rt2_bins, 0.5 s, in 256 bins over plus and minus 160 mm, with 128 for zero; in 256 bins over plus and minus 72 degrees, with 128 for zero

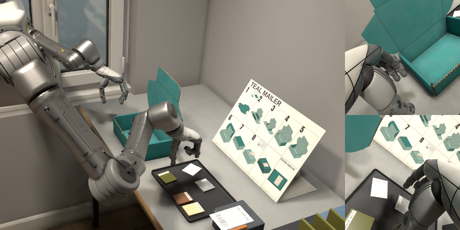R 606 -210 850, 0 0 -100, 100 8 0, 57, tips 10 1 134, 16 101 136, 7 47 81, -11 43 72. L 492 240 863, -5 -17 -98, -97 26 0, 53, tips 13 -16 134, 25 -85 136, 6 -86 135, -11 -86 131. Base. Camera -52 -1369 1775, 40 77 -50, 91 -42 8

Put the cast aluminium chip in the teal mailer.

0 172 92 112 128 127 132 158 129 135 124 128 121 125 128 128 128 128 128 128 128 128 128 128 128 128 125 128 128 128 128 128 128 128 128 128 128 128 128 128 128 128
